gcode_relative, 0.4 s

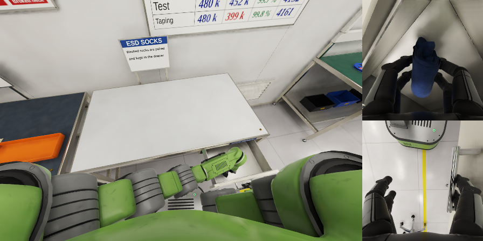R 103 -436 673, -3 18 -98, 99 17 0, 126, tips 18 -71 147, 18 71 147, -18 72 147, -18 -71 147. L 281 -322 705, 3 -16 -99, 57 81 -11, 24, tips 18 23 147, 18 -16 147, -18 -19 147, -18 17 148. Base. Camera 102 -5 1551, 55 -2 -83, -3 -100 0

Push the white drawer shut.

T2 G91 G1 X-0.7 Y0.6 Z-36.5 A0.0 B-0.3 C-0.1 S21.6
